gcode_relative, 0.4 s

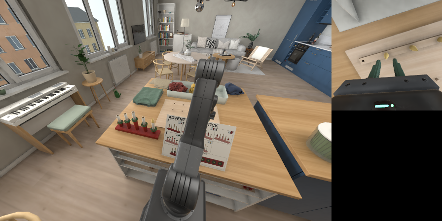R 606 -126 92, 0 0 -100, 18 98 0, 34. Base. Head 15 40. Camera -85 21 755, 74 19 -65, 25 -97 0

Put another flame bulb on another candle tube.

G91 G1 X-1.1 Y0.0 Z-3.6 A0.1 B0.1 C0.1 S34.0
